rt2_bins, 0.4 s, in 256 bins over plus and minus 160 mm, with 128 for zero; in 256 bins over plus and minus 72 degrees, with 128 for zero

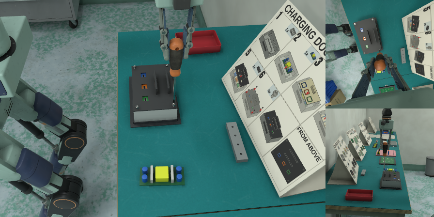R 516 -117 243, 0 -1 -100, 100 5 0, 31. Base. Camera 435 -707 687, 6 67 -74, 100 -8 0

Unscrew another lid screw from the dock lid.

0 131 127 128 129 127 38 255 128 128 128
